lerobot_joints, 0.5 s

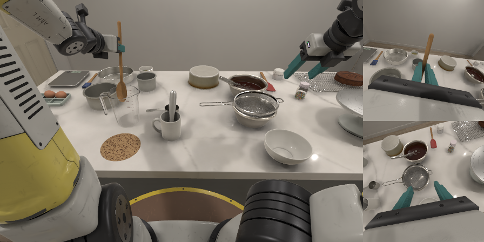R joints -63 -39 -57 117 -51 55 18, 501 -359 275, 57 0 -82, 0 -100 0, 65. L joints 13 0 -3 122 110 21 -130, 661 243 304, 91 -16 -38, -18 -98 0, 11. Camera -50 0 506, 80 1 -60, 1 -100 0
{"right_j1.pos": -62.8, "right_j2.pos": -38.5, "right_j3.pos": -57.3, "right_j4.pos": 116.9, "right_j5.pos": -50.5, "right_j6.pos": 55.2, "right_j7.pos": 17.5, "right_grip.pos": 59, "left_j1.pos": 13.0, "left_j2.pos": 0.2, "left_j3.pos": -2.5, "left_j4.pos": 122.3, "left_j5.pos": 109.8, "left_j6.pos": 21.2, "left_j7.pos": -130.2, "left_grip.pos": 10}

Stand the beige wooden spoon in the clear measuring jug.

{"right_j1.pos": -62.7, "right_j2.pos": -38.5, "right_j3.pos": -57.2, "right_j4.pos": 117.0, "right_j5.pos": -50.5, "right_j6.pos": 55.2, "right_j7.pos": 17.6, "right_grip.pos": 59, "left_j1.pos": 11.9, "left_j2.pos": 8.2, "left_j3.pos": -4.1, "left_j4.pos": 125.7, "left_j5.pos": 125.3, "left_j6.pos": 23.7, "left_j7.pos": -147.9, "left_grip.pos": 0}
